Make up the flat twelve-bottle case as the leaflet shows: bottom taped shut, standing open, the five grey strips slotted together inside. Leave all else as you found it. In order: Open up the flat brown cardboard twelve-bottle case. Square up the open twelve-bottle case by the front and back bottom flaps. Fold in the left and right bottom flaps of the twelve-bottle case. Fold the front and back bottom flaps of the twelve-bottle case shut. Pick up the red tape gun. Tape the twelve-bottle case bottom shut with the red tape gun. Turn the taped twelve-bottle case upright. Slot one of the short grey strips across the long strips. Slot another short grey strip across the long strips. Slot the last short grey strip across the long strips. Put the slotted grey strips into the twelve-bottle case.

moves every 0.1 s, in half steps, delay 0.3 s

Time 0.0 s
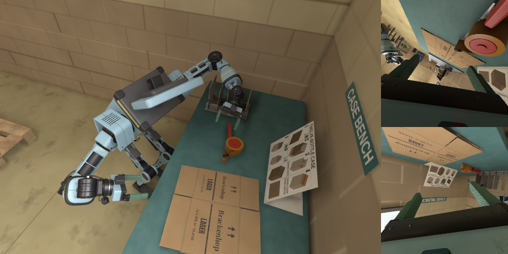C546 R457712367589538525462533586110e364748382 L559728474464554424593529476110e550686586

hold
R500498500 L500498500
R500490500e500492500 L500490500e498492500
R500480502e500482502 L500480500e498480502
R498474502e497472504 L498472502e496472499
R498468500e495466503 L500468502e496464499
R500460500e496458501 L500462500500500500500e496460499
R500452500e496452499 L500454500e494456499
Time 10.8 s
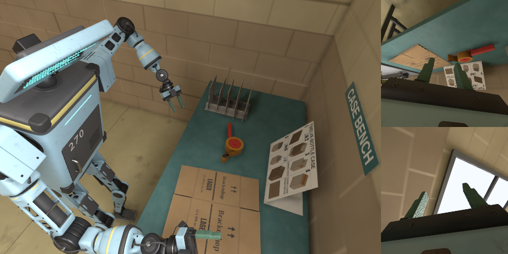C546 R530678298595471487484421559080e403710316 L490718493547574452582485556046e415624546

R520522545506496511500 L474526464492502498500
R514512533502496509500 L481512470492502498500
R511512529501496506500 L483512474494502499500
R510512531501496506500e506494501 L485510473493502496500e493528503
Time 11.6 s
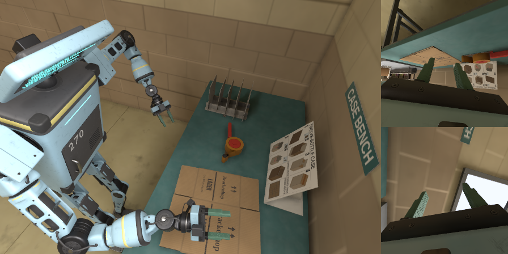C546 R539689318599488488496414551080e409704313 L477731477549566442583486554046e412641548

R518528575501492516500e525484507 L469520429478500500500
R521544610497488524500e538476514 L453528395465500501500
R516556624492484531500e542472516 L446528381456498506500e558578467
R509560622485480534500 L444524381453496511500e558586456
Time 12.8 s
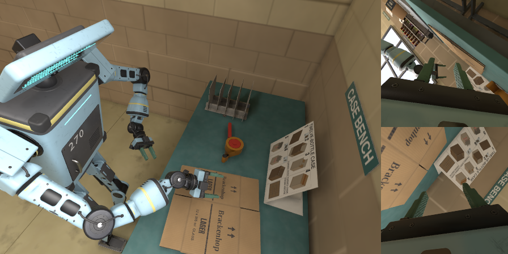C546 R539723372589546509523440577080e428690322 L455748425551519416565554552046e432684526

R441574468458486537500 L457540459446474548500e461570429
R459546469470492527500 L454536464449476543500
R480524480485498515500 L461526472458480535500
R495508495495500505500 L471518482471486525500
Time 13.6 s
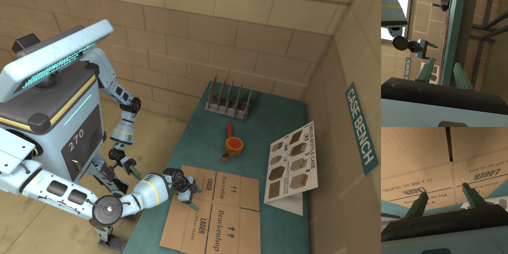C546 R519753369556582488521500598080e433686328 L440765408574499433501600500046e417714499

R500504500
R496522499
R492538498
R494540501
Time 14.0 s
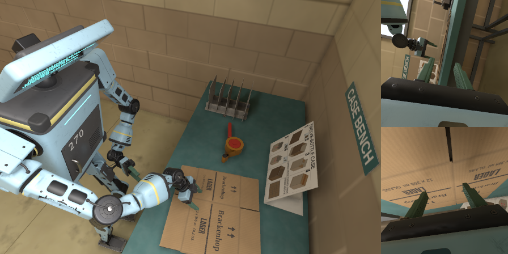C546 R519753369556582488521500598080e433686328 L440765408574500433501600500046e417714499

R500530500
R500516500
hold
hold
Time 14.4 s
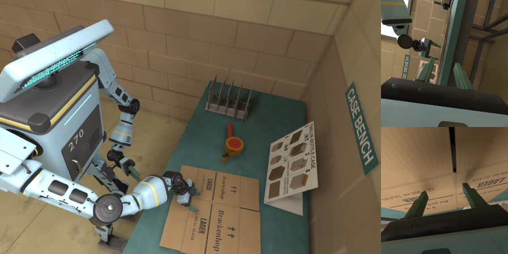C546 R518761369556582488521500598080e432688330 L440765408574500433501600500046e417714499

hold
R500502500
R500506500
R498508502
R489510504 L500500500500500502500
R476512509
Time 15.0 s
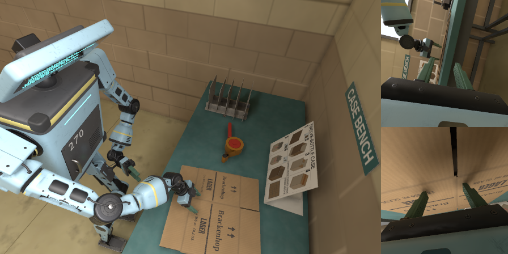C546 R518762369556582488521500598080e431689331 L440765408574500433501600500046e417714499

R458512514
R447512518
R445512520
R445510520
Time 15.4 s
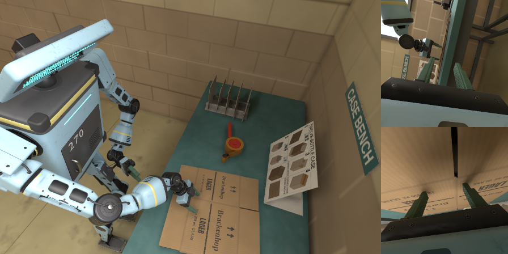C546 R516762370557581487521501598080e431690331 L440765408574500433500600500046e417714499

R445510520
R443508519
R445510520
R445510520
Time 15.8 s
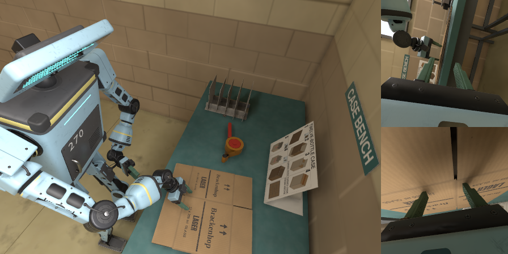C546 R506762373557581487521501598080e427693326 L440765408574500433500600500046e417714499

R443510519504502503500
R445510520
R445510520
R445510520
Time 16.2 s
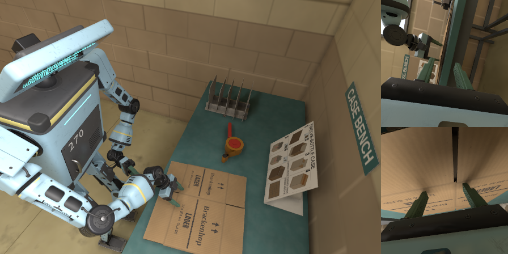C546 R495762377557581487521501598080e424695323 L440765408574500433500600500046e417714499

R445510520
R447508518
R454508515
R467510510
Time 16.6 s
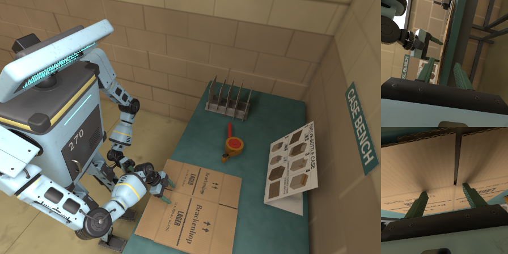C546 R484762381558581486521501598080e420698322 L440765408574500433500600500046e417714499

R480510506
hold
hold
hold
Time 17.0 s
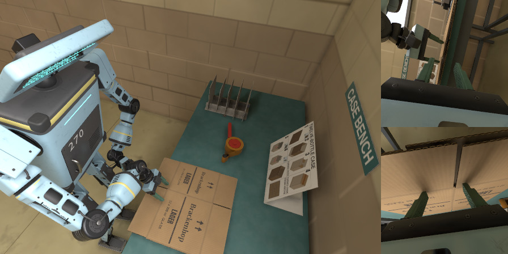C546 R476762385557581487521501598080e418701322 L440765408574500433500600500046e417714499

R494510501
R494512501
R483512505
R463514513
R461514513
R474514507
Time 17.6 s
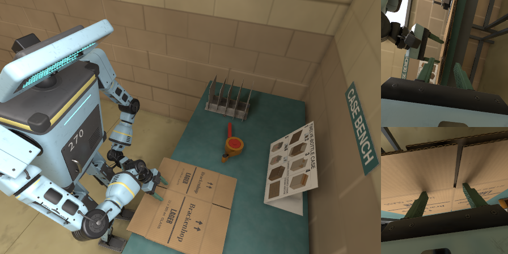C546 R475763385557581487521501598080e418701322 L440765408574500433500600500046e417714499

hold
hold
R489488502
R481476504
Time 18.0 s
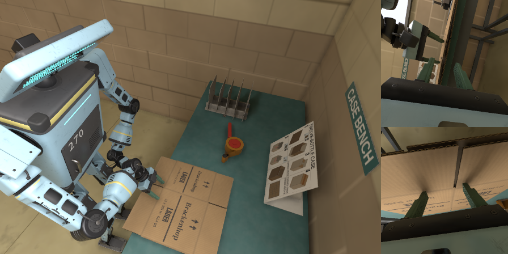C546 R471763387557581486521501598080e416702323 L440765408574500433500600500046e417714499

R489478504e516482491
Re531470496
Re535464499
Re535462501
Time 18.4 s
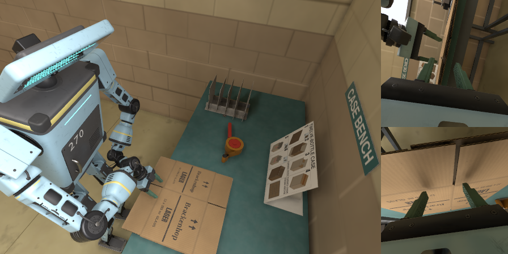C546 R468760387556582487521500598080e416702321 L440765408574500433500600500046e417714499

R496496501500498500465e530466502
R487484506500496492500e517482497
R479474514500492478500
R471482523498482459500
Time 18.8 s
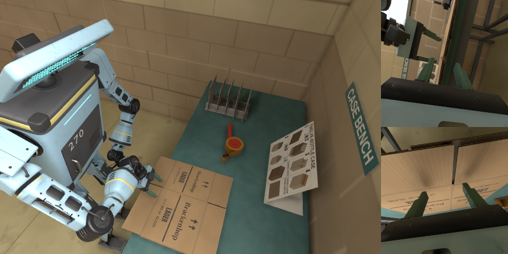C546 R468759387557582488521500598080e424695321 L440765408574500433500600500046e417713499

R461490531499474445500
R446490544507468442500
R430484553516464448500
R417478557525464456500e487516516
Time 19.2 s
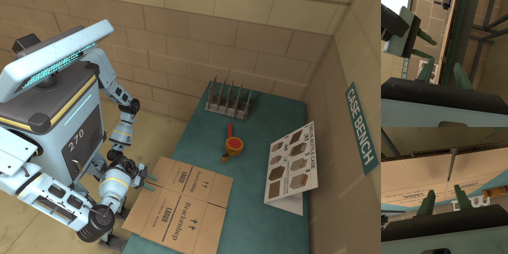C546 R463755391574566494511497599045e425694321 L440765408574500433500600500046e417714499

R410474556536466462500e490514518
R410470552549470471500e479522512
R418470545559476481500e470530508
R436472534565486490500e467528510
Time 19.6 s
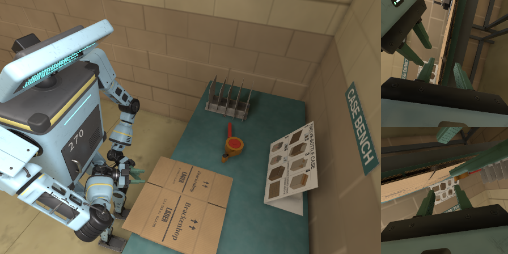C546 R447751403591533524481483597045e420699324 L440765408574500433500600500046e417714499

R457478524569492499500e462530505
R480486510568500505500e443536489
R502502492565506511500e425540475
R520518471560512516500e423534468
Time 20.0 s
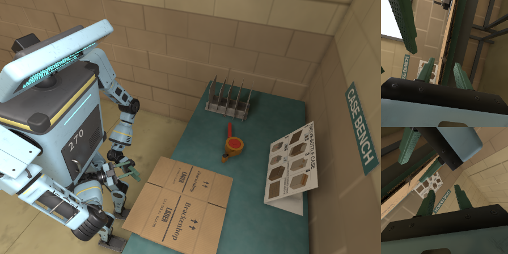C546 R430745412589505546464446576045e414705326 L440765408574500433500600500046e417714499

R530534451557516519500e438524475
R529546436553518521500
R523556427549518520500
R510566416545516521500
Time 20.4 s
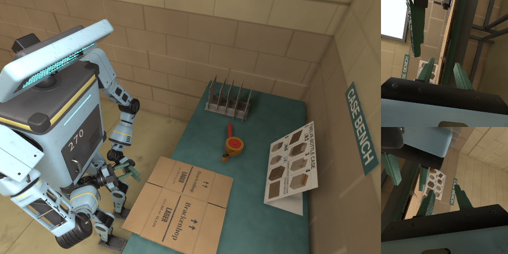C546 R432746408592493539474414543045e400713322 L440765408574500433500600500046e417714499

R498568416541514520500
R494556429531512516500e477502483
R492540449520508512500e488500489
R497520475
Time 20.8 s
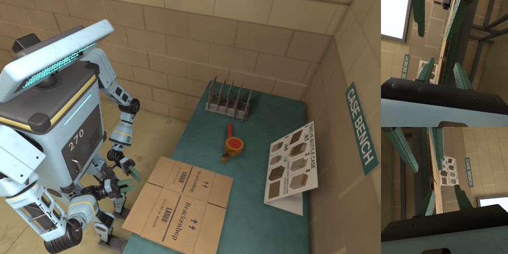C546 R436759391597495525492401511045e391715318 L440765408574500433500600500046e417714499

R499506494502502502500
hold
hold
R524502491 L514500503500506500500
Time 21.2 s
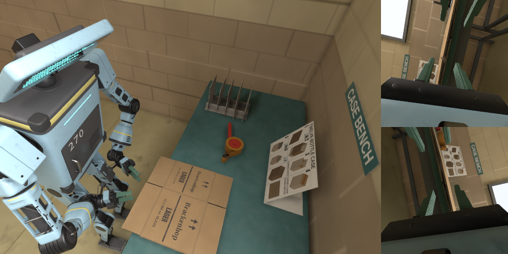C546 R435766382598499520499400498045e388715315 L440765408574500433500600500046e417714499

R549504481 L529498506500512500500
R555504478 L547498507500516500500
R546502483 L556498505500518500500
R528500491 L553498498500512500500
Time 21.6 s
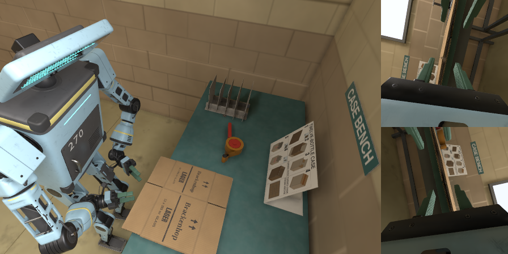C546 R438766381598499520499400498045e389715315 L442765408572500431500600500046e418713499

L547500491
L535500487500502500500
L524500491
L515500495
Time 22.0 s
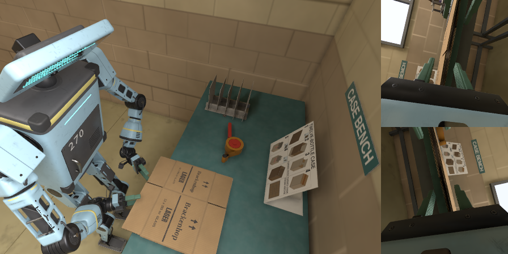C546 R446767378598499520499400498045e392713313 L453765409565500424500600500046e426708502

hold
hold
R500500500500500500460 L498500502500500500460
R500500500500500500460 L500500500500500500460
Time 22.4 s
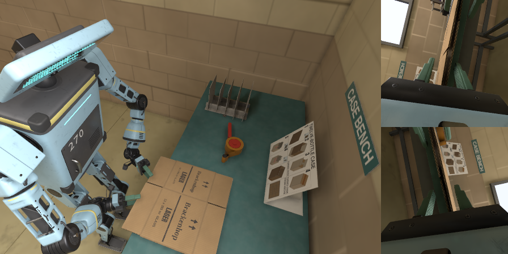C546 R446767378598499520499400498045e392713313 L458765407565500424500600500046e429708500

R500500500500500500460 L500500500500500500460
R500500500500500500469 L500500500500500500473
R500502500
hold
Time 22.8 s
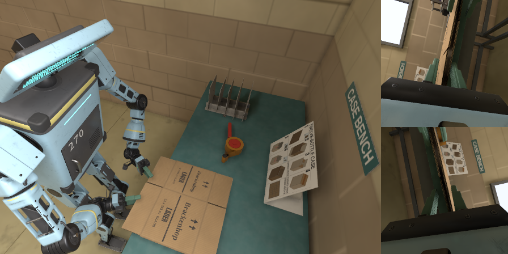C546 R446767378598499520499400498024e392713313 L458765407565500424500600500020e429708500

hold
hold
R509478498502500509500 L509476498501500506500
R518450493505498515500e522468451 L518448493504498513500e524468535
R529418487508498520500e530450432 L531418490505498517500e531452547
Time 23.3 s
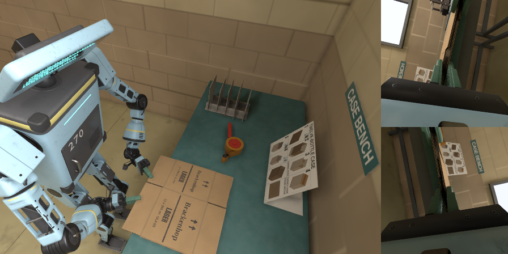C546 R446766378598498520498400499012e392713313 L458765407565500424500600500012e429708500

R533400486510500522500e527440428 L537398489506498522500e531444551
R537388487509500524500e524436429 L541386490506498524500e534438545
R538388485509498524500e523432435 L541384490506498524500e540438534
R538390485509498524500e523432443 L539386489506496524500e546436523
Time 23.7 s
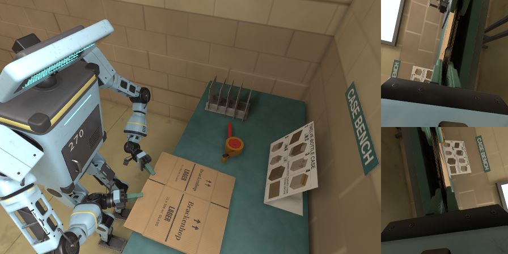C546 R451753376597510521511401495012e396706304 L462752405564512424488599506012e433701507

R536394485509500524500e525430454 L539390489506496524500e551432512
R536396483509500524500e529426459 L539392489506498524500e554426505
R536398485509498526500e532420463 L538394491506498524500e555420499
R536402485507498526500e531414469 L536398491506496524500e553414492
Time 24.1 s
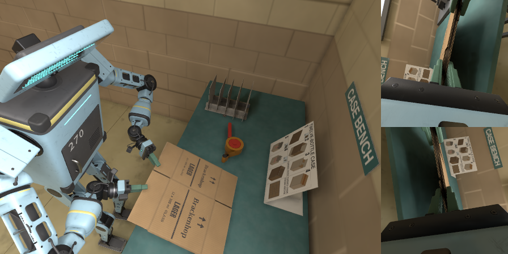C546 R460726373592530523534407487012e403687287 L470724402560533427465593513012e445683516

R534402484508500524500e527408475 L536398491508496524500
R532408484507500526500e523406478 L534404492508496524500
R531414486507498526500e518406481 L534410494508496524500
R531420486507498526500 L534412494508496524500
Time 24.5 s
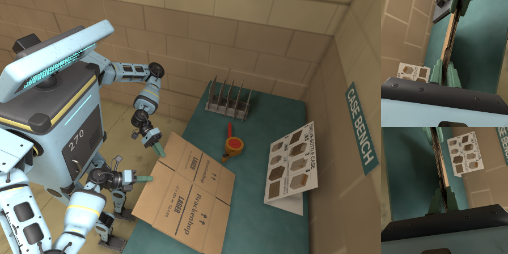C546 R466706371585545527550416482012e409674281 L476705400553547430448584517012e455669515

R529422485507500526500 L532416494508496524500
R527428485507500528500 L530420494508496524500
R525432487507500528500 L527426495508494524500
R525436487505500527500 L527430497508494524500
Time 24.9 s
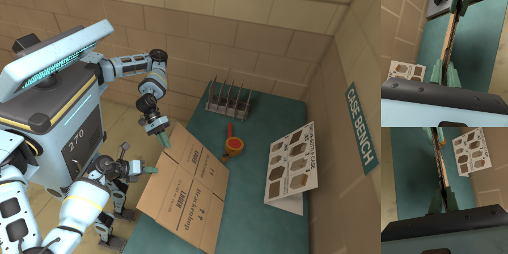C546 R473685369572561533569431477012e413648277 L482683398541564435430568523012e463643511

R523444488505500527500 L525436497508494524500
R521450488505500527500 L523442498508494524500
R518456489505498527500 L521448498505494525500
R518462489505498527500 L518456500505494525500
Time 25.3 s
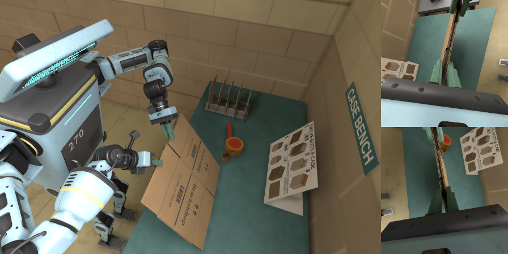C546 R477672368559572538581447475012e413638277 L486671397529574440418552525012e465633508

R516468491507500528500 L516460501505494525500
R512476490505500527500e515482515 L514468501507494526500e507482477
R510482492504500529500e517486516 L512474500507494526500e507484477
R507490493504498529500e521494518 L508480502505494525500e506492479
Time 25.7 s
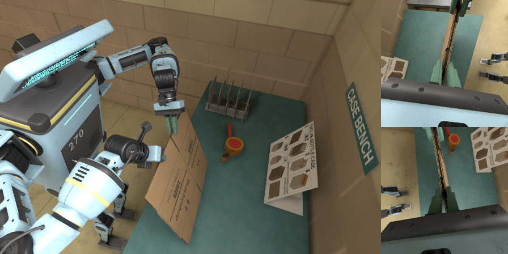C546 R480662367541580544591467475012e416631279 L488661396514582445409532525012e467626502

R505496493504498529500 L505486503505494525500e506496481
R503500495503500525500 L505492503504496521500
R503506495500500518500 L505496503503496517500
R501508494498500510500
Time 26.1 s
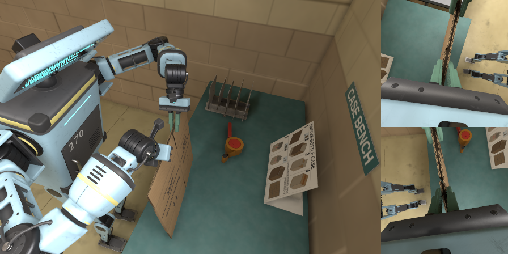C546 R481657366522584550596488476012e419629282 L489656396497586450403511524012e469624497

L505498503500496502500
hold
hold
hold
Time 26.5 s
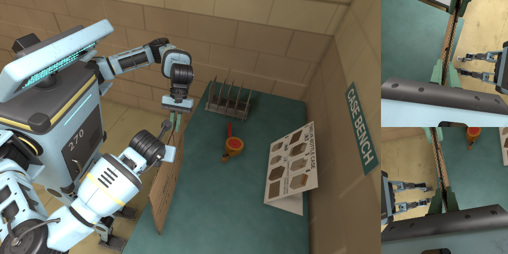C546 R482657366513584552597499477012e422629285 L488656396489587452403501523012e470624494

B505503497
B515510490
B527519483
B536525477
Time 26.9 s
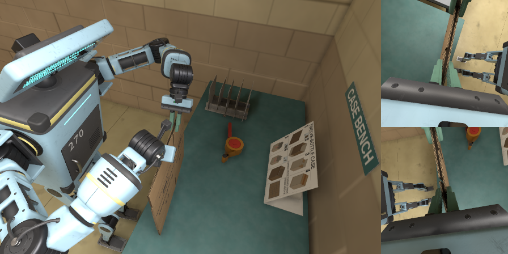C546 R481657366513585552597499477012e422629285 L488656395489587451403501523012e470624494

B541528474
L512498502500498502500 B541528473
B538525476
R497504493 B529519481
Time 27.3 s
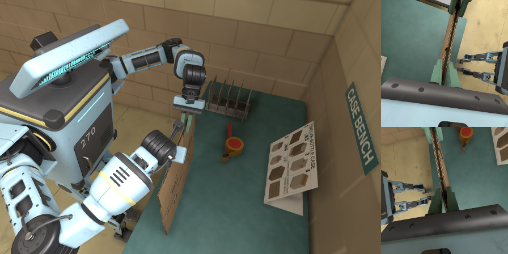C546 R493657366516585551596499472012e428629287 L502656395486587452404501528012e485624494

L502496500 B518512488
hold
R493502495498500502500
hold
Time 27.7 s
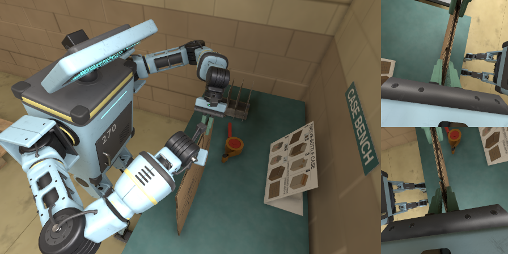C546 R508657364519585550594499465012e438629290 L519656392482587453406500535012e510624492

R499506494
hold
hold
hold
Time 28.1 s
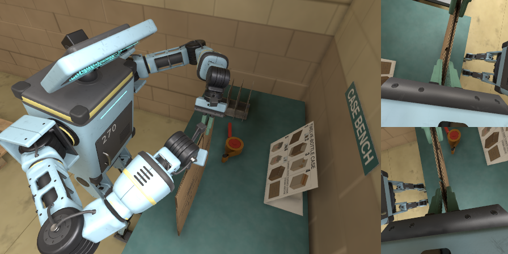C546 R507657364519585550594499465012e438629291 L517655392483587453406500535012e512624492

hold
R498512498496500501510 L498512502
R501524496493498505500 L500526502
R505518497 L501522504499498496500
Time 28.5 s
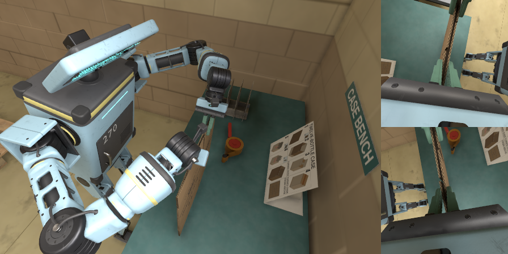C546 R508657364519585550594499465012e438629291 L518656392482587454406500535012e512624492

R509504498 L499512504500500492500
R516498493 L493502503499500485500
R524496491 L489500502496498481500
R530496492 L487500504495500483500
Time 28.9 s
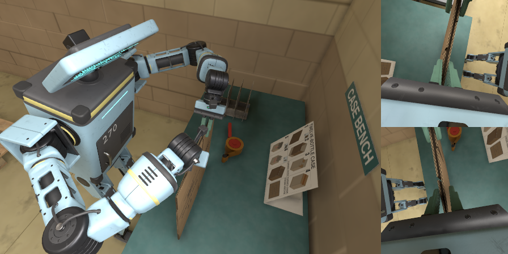C546 R508660364517586548594500466022e439630291 L518659393484586451406502535012e512626494

R531498500 L489502506496504489500
R529500518 L491502502
R525500538498502498500 L492498498498506500500
R524500552e532488533 L493496496498506500500
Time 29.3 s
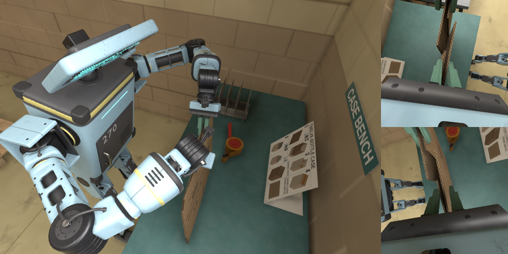C546 R514659362516587547594501466023e443630294 L516660394497586448406516532013e511625498

R525500560e534488535
R521500557e530492534 L493496495e500498498
R513502545502502500500 L495498495497508505500e501500496
R498502512506502509500 L501496496501504506500
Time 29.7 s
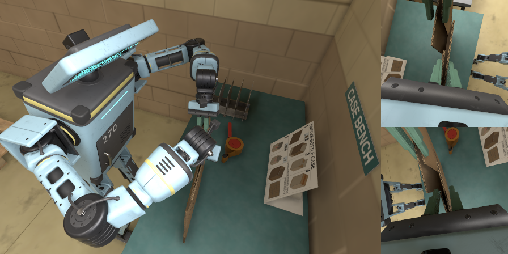C546 R518659370516587546594500466023e448629299 L516660394499586449406517531013e511625498

R482510480509500518500 L501500494502502509500
R474508454507500518500 L503498496
R476506448506500513500
R479502461502500509500
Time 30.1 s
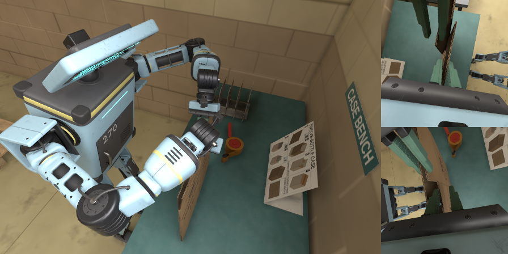C546 R519660377512587549594506466022e453628304 L516660394494586449407514534012e511624498

R486500477
R494500491500500500500
hold
hold
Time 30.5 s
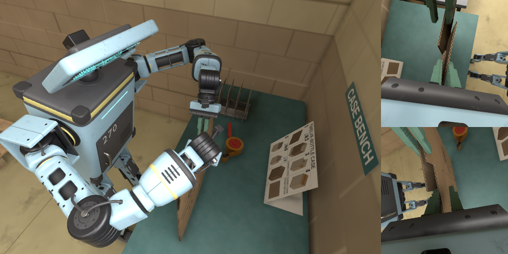C546 R514661367504586551593515466022e448631299 L516660393493586449407512534012e511624497

R500500498500500500478 L500498500
hold
hold
R500502500
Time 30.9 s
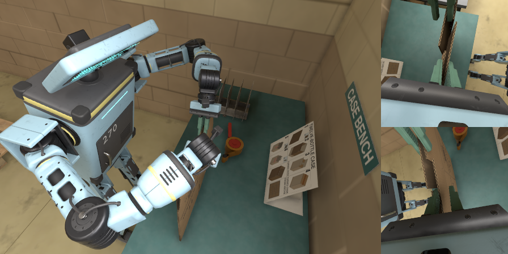C546 R513661367505585552593515466020e448631298 L516660393493586449407512534012e511625497

hold
hold
L500500500500502500511
hold
L498500500
